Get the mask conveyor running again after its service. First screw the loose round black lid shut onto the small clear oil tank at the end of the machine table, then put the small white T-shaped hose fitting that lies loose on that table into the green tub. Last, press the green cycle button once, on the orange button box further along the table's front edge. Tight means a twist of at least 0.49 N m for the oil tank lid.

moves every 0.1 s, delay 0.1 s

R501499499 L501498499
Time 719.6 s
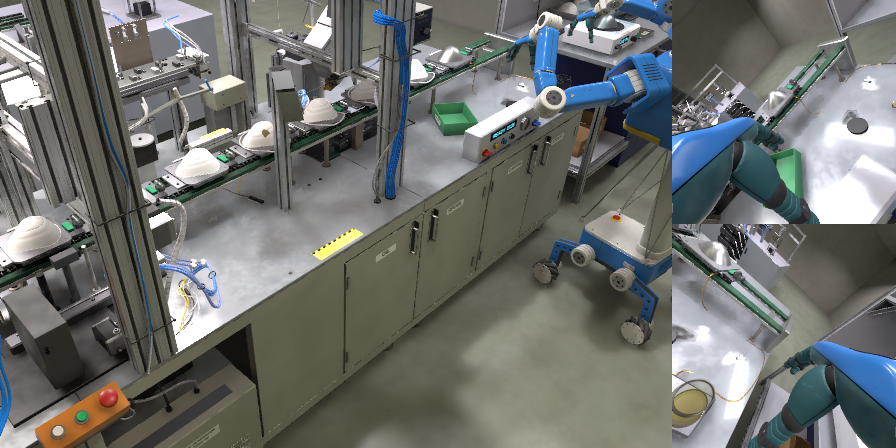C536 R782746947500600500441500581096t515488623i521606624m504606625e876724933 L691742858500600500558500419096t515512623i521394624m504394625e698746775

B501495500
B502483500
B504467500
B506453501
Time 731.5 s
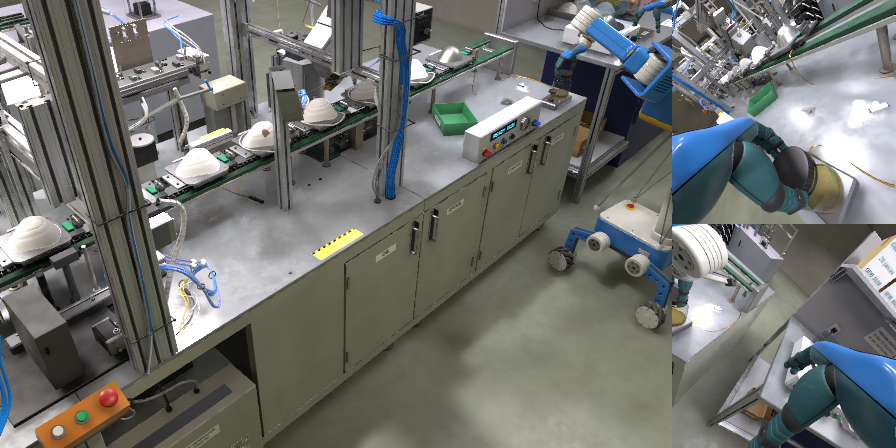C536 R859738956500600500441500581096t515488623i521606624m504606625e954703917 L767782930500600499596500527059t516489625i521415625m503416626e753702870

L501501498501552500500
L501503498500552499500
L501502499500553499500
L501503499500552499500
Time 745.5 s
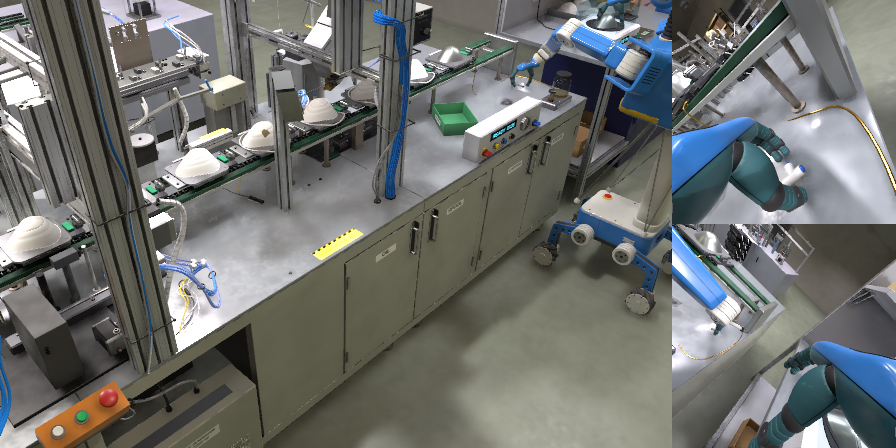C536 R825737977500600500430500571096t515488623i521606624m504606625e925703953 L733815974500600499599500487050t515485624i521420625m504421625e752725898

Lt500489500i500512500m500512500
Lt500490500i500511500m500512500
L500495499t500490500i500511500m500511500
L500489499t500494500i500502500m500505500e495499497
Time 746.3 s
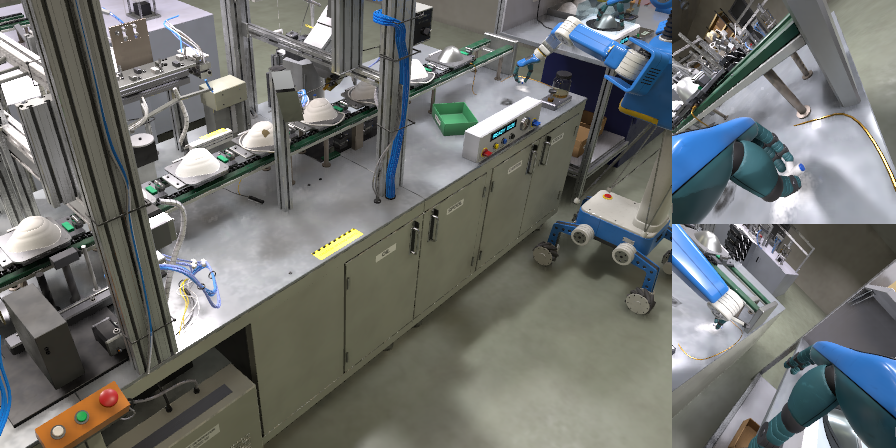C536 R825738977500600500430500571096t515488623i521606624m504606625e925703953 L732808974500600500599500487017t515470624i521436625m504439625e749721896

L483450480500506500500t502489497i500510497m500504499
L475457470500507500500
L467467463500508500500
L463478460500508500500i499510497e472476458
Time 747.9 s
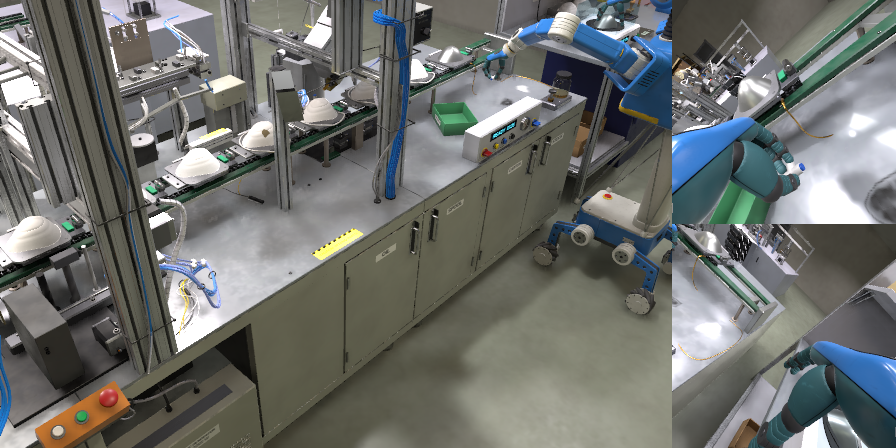C536 R825737977500600500430500571096t515488623i521606624m504606625e925703953 L679782918500600499585500447012t515468623i521438625m504443624e718698831

L457498458500508500500e495516465
L457498457500508500500t500493498i500504499m500501500e498513471
L460498458500509500500i500502500e499513476
L510499509500498500500t499506504i501496503m500499502
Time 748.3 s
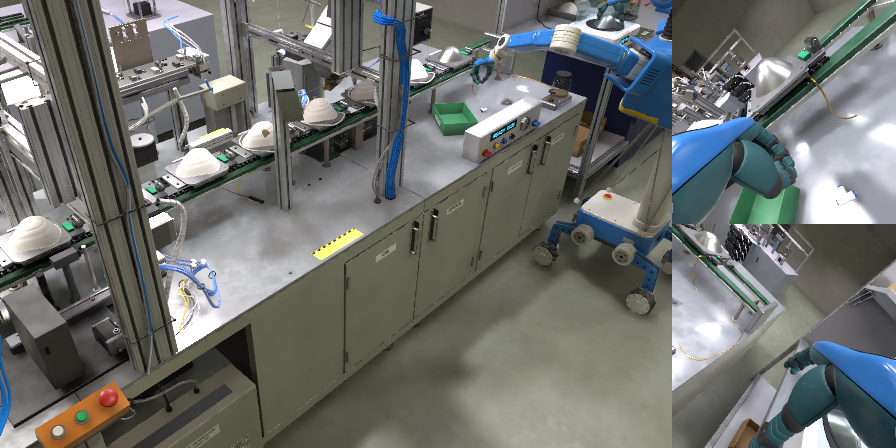C536 R825737976500600500430500571096t515488623i521606624m504606625e925702953 L662782902500600499579499438000t517459621i521446622m504443623e716703817

L527498526t499506503i500495502m500498501
Lt500498500i500501500m500502500
Lt501488496i499507497m500505498
hold
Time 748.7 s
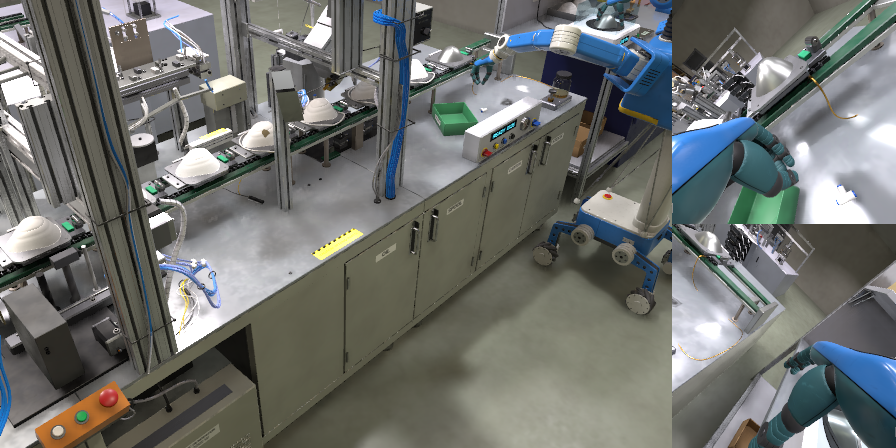C536 R825738977500600500430500571096t515488623i521606624m504606625e925703953 L664782904500600499580499440004t515462623i521443624m504443625e716703818

L501499498500499500500t501495498i500503499m500501500
L503501500500494500500t500510502i501491502m500488502
L506503502500488500500t499531504i501472503m500476503
L511505503500480500500t499541502i500466502m500465501
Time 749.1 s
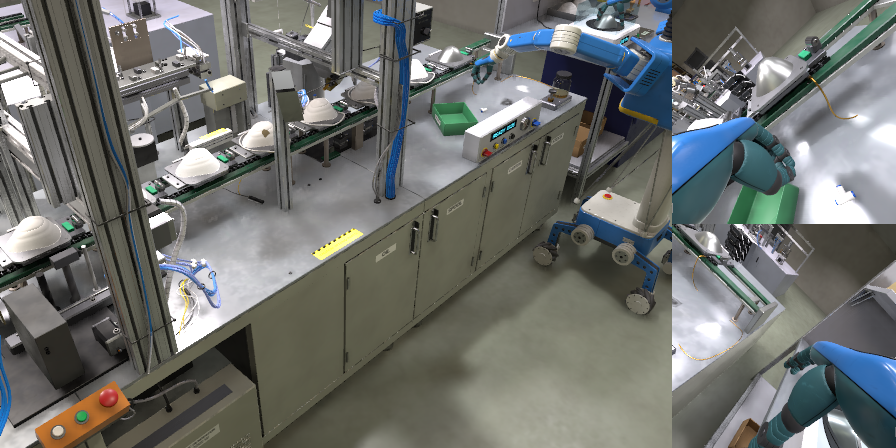C536 R825737976500600500430500571096t515488623i521606624m504606625e925703953 L664782904500600499582499442000t516458622i521444624m504443624e716703819

L514507504500472501500i500473500
L516510505500465501500t500517499m500485499e500496532
L516512505500461500500e500498540
L515515505500458500500e501502544
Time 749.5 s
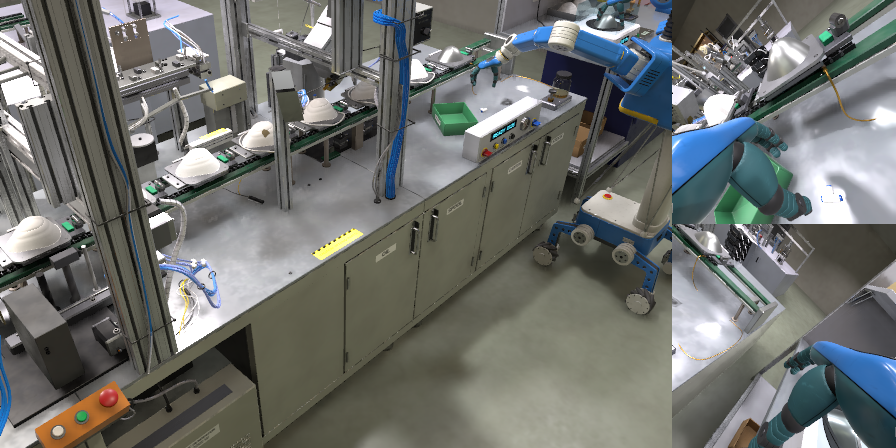C536 R825737976500600500430500571096t515488623i521606624m504606625e925703953 L669785906500600500597500474073t515497624i521409626m504409625e716701826

L513516504500458500500e501508545
L511518503500458501500e502513546
L509518502500460500500e503517543
L507518501500464500500
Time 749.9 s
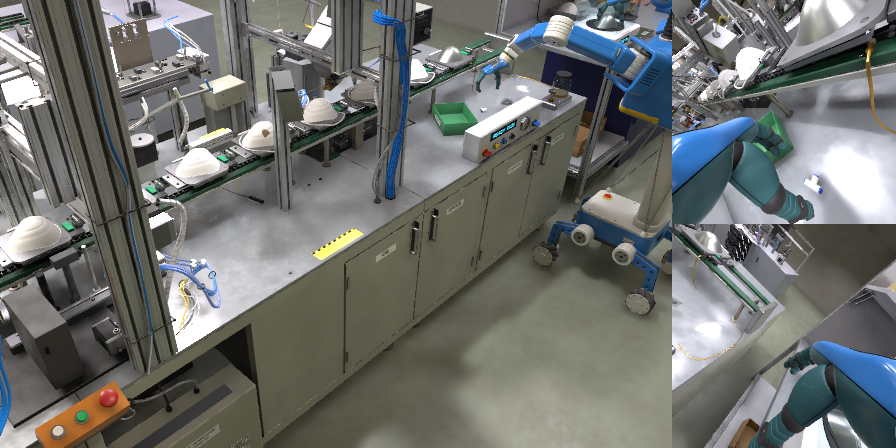C536 R825737977500600500430500571096t515488623i521606624m504606625e925702953 L675792908500600500595500531077t515500624i521408626m504408625e717703843

L504515501500470500500
L502512500500480500500
L501509498500489500500
L501504498500495500500
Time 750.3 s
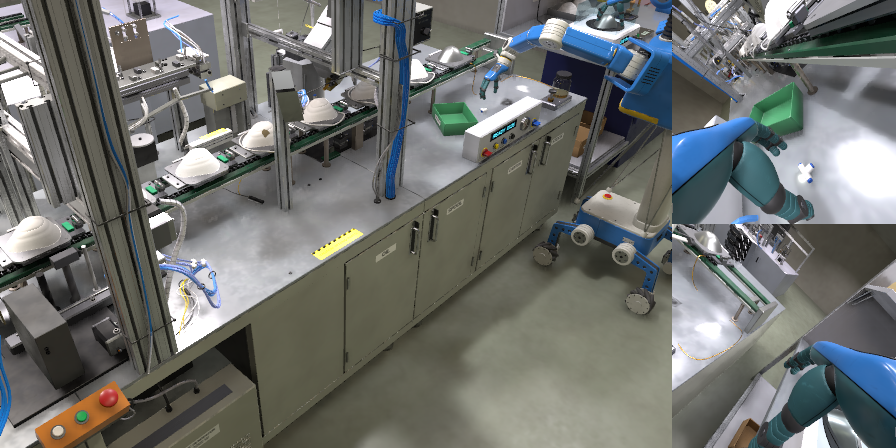C536 R825737977500600500430500571096t515488623i521606624m504606625e925703953 L676799909500600500574500567077t515500624i521408626m504408625e718711855

hold
hold
L496501496t500498500i500501500m500502500
L493504492t500495500i500503500m500505500
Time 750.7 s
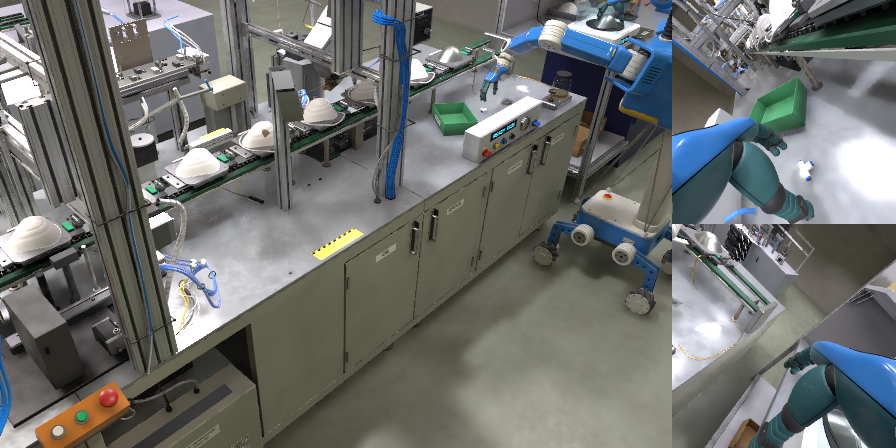C536 R825737977500600500430500571096t515488623i521606624m504606625e925703953 L677800908500600500571500570077t515500624i521408626m504408625e718712856

L491512489500501500500m500505500
L491519490t500495500i500503500m500505500
L494526493t500496500i500503500
L496527496i500503500e499516508
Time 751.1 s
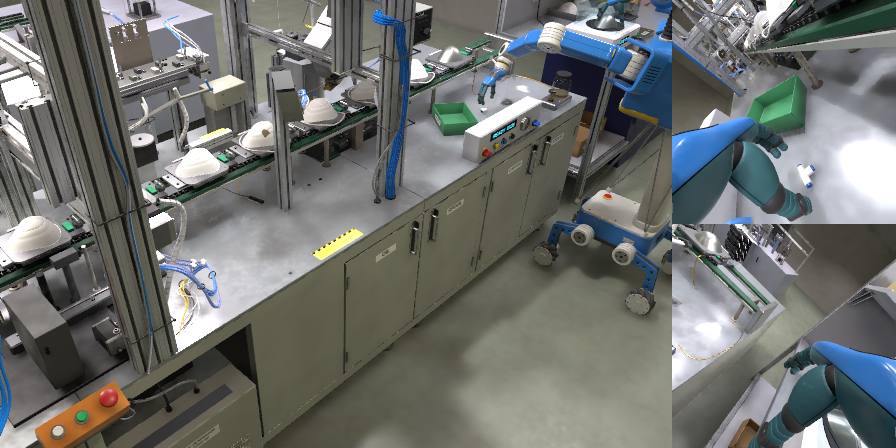C536 R825737977500600500430500571096t515488623i521606624m504606625e925703953 L674805905501600500572500570068t515495624i521411626m504413625e717715854

L499523498t500498500i500501500m500501500
L500516499t500493500i500503500m500503500
L501507499t500498500i500501500m500501500
L500501499t500501500m500499500
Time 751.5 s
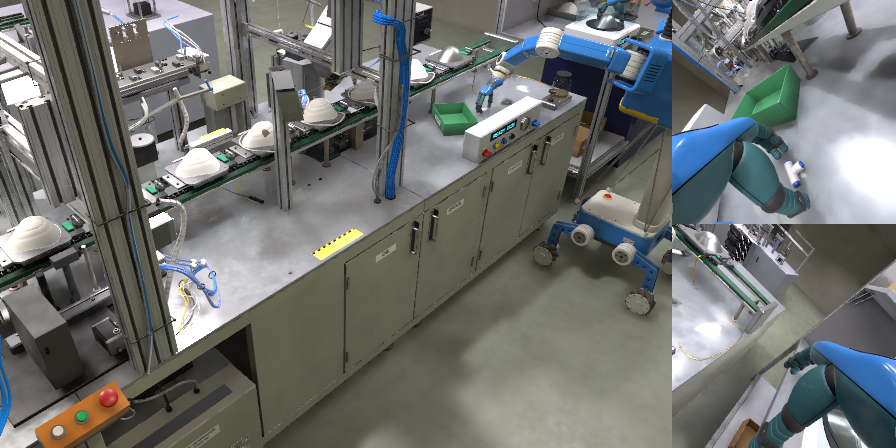C536 R825737977500600500430500571096t515488623i521606624m504606625e925702953 L673814905501600500572500570061t515491624i521414626m504415625e716720857

hold
hold
hold
Lt500488500i500511500m500512500
hold
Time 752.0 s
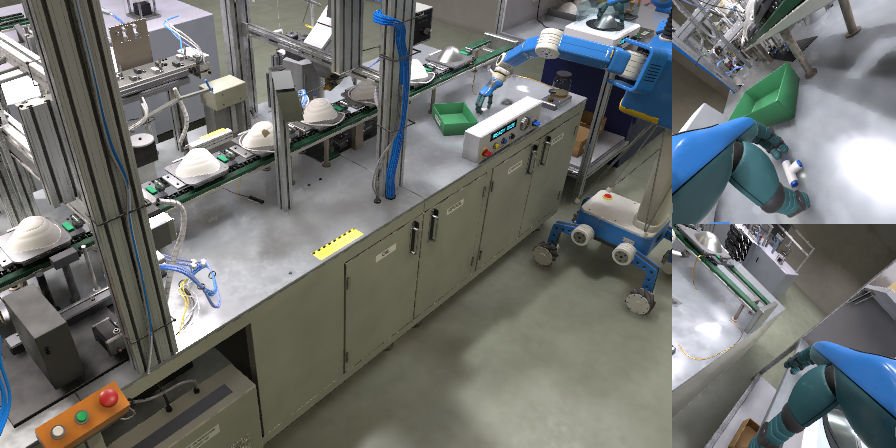C536 R825737977500600500430500571096t515488623i521606624m504606625e925702953 L672815905500600500572500570061t515491624i521415626m504415625e716721857

Lt500489500i500511500m500512500
Lt500490500i500513500m500512500
Lt500490500i500514500m500512500
Lt500490500i500513500m500512500
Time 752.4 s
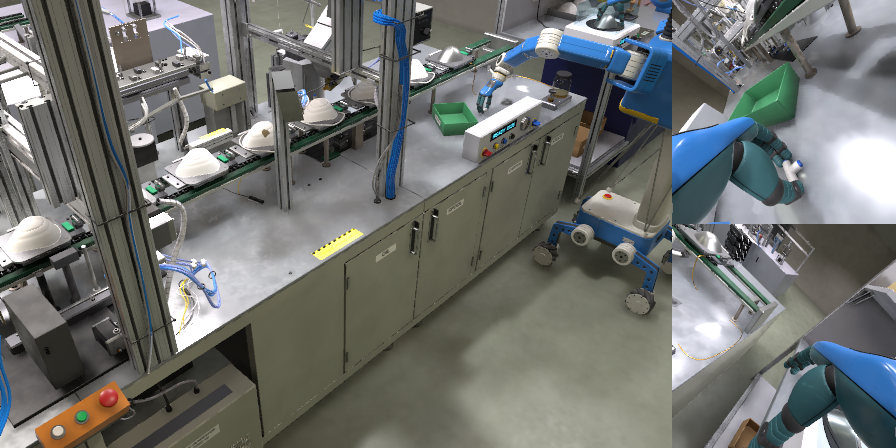C536 R825737977500600500430500571096t515488623i521606624m504606625e925702953 L672815905500600500572500570029t515476625i521432626m504432626e716721857

Lt500495499i500504499m500502499
Lt501484495i499508496m500503497
Lt502474491i499514494m500506496
Li499511496m501509496
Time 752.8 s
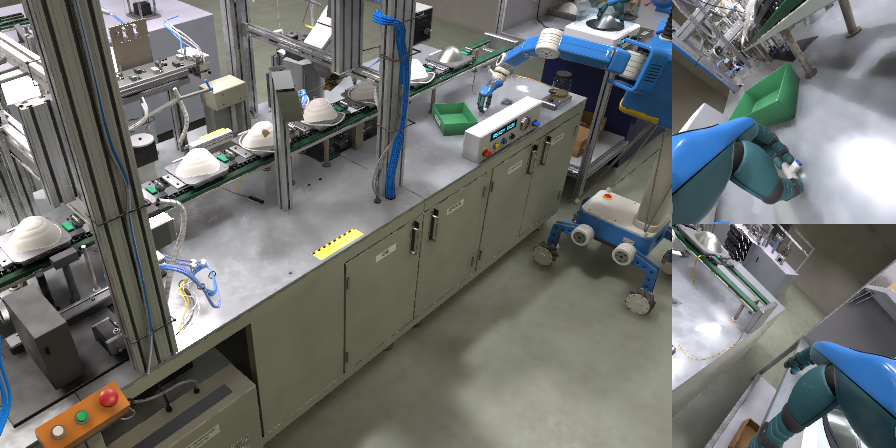C536 R825737977500600500430500571096t515488623i521606624m504606625e925702953 L672815905500600500572500570022t516473624i521439625m504432626e716721857

L501495499t500485495i499506498m501510496
L500488499t500486496
L500476499500501500500
L500462499500502500500i500506498
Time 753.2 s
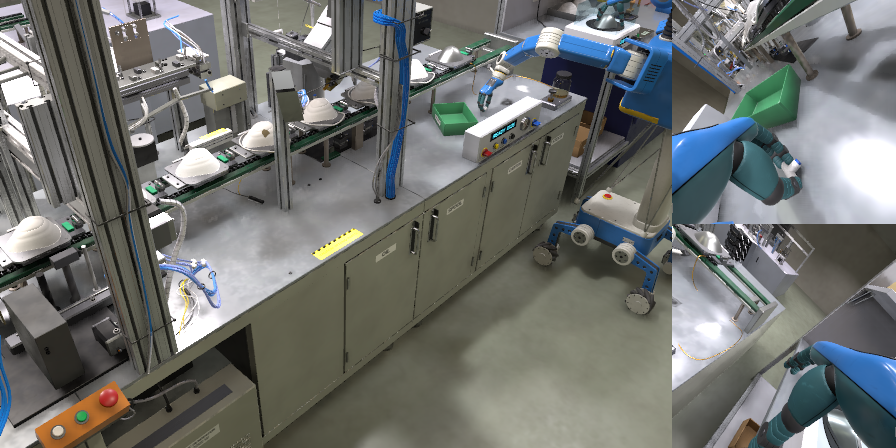C536 R825737977500600500430500571096t515488623i521606624m504606625e925702953 L672812905500600500572500570022t516472624i521439624m504432626e716720856

L496452496500506500500
L488448488500511500500e501468474
L477455477500515500500e500472466
L466469468500516500500t500482495i499507498m501511496e498483461
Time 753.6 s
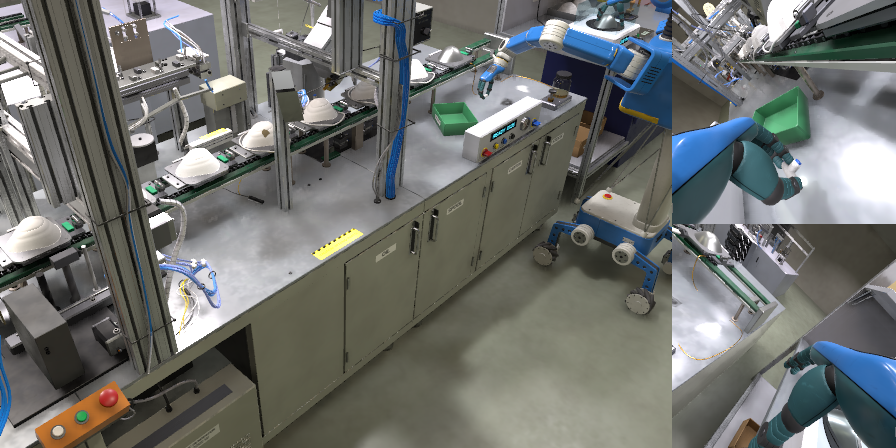C536 R825737977500600500430500571096t515488623i521606624m504606625e925702953 L669794902500600500579500561022t516473624i521439624m504432626e716709849

L458483460500516500500t500480493i499509497m501512495e495494459
L456492457500516500500t500479493e496499460
L457497455500516500500
L459500457500516500500t500478493i500510497m500513495
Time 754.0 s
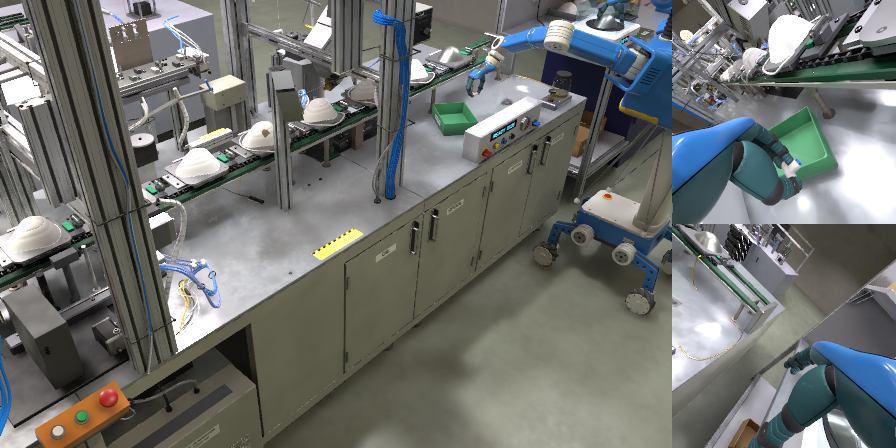C536 R825737977500600500430500571096t515488623i521606624m504606625e925702953 L653788887500600500591500542021t516472624i521439624m504432626e715705833

L458504457500516501500e496515464
L460512460501517501500e496519471
L466526466501515500500
L476540477500513500500
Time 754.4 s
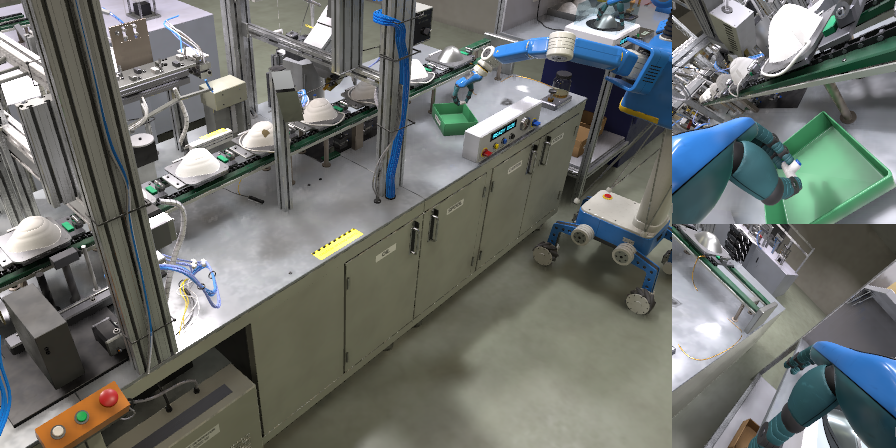C536 R825737976500600500430500571096t515488623i521606624m504606625e925702953 L637792870500600500598500521021t516472624i521440625m503432626e714710819

L486545488500509501500
L494542495
L499532499
L500522500
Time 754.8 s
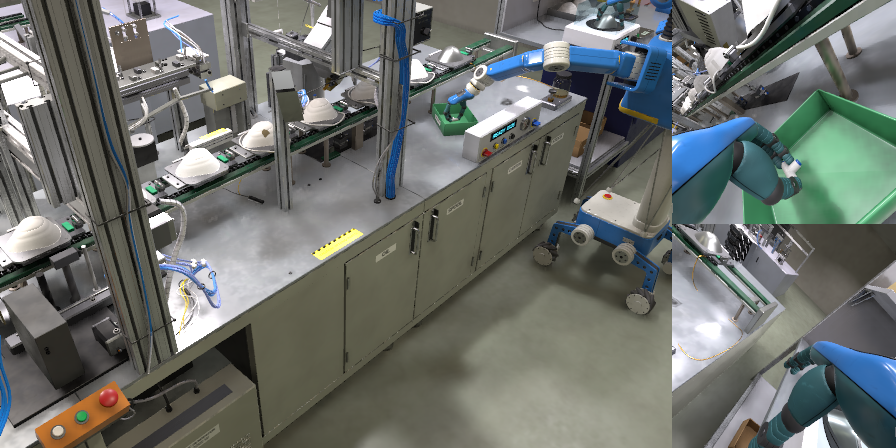C536 R825737976500600500430500571096t515488623i521606624m504606625e925702953 L631809866500600499599500510021t516472624i521440625m503432626e712719819

L501513501
hold
hold
hold
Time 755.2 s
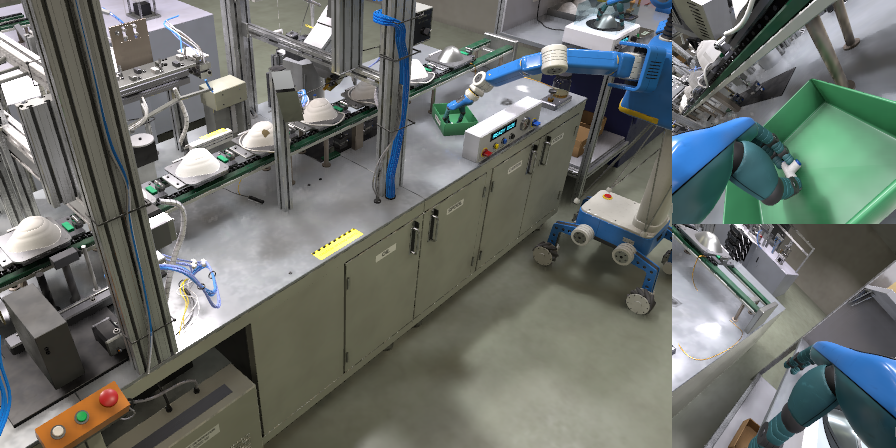C536 R825737976500600500430500571096t515488623i521606624m504606625e925702953 L631814866500600500599500511021t515472624i521440625m503432626e711723821

hold
hold
L502498501
hold
hold
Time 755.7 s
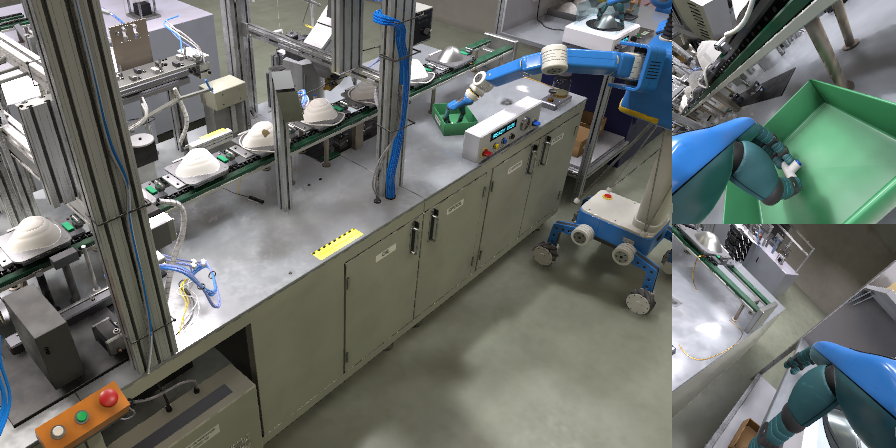C536 R825737976500600500430500571096t515488623i521606624m504606625e925702953 L631814866500600500599500511021t515472624i521440625m503432626e711723821

hold
Lt499489497i500504498m501507497
Lt501500500i500501500m500501500
Lt500502500i500498500m500498500
Lt500504500i500496500m500496500
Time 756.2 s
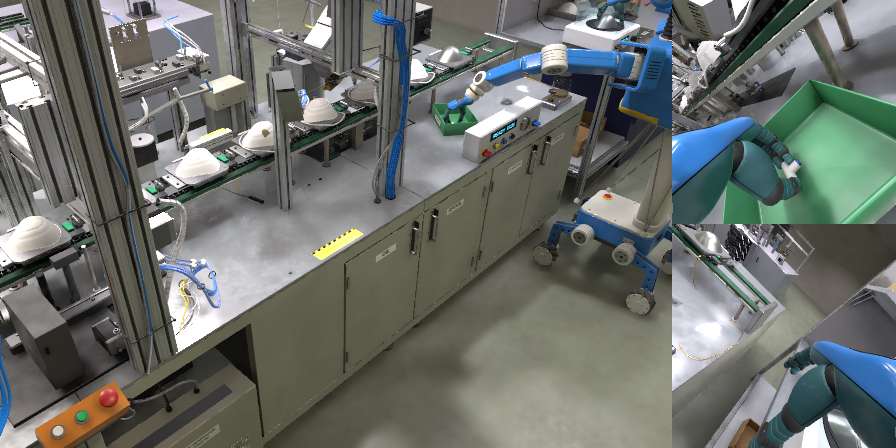C536 R825737976500600500430500571096t515488623i521606624m504606625e925702953 L631814866500600500599500511023t515473624i522439625m503432626e711723821

Lt500507500i500488501m500492500
Li500487500m500494499
Lt500503500i500492500m501498499
Lm501501500
